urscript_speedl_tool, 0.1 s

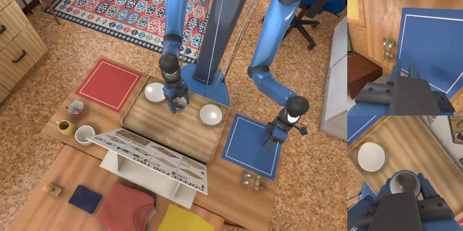R 85 835 435, 26 91 -33, -78 -1 -63, 68. L 450 838 249, -20 87 -45, 35 50 79, 24. Base. Camera 926, 6 91 42, 100 -7 0

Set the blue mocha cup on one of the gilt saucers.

speedl(in_tool([0.105, -0.139, 0.050, 0.00, 0.00, 0.00]), a=5) # right
rq_move(97) # right
speedl(in_tool([0.000, 0.000, 0.000, 0.00, 0.00, 0.00]), a=5) # left
rq_move(190) # left
set_base([0.000, 0.000, 0.00])
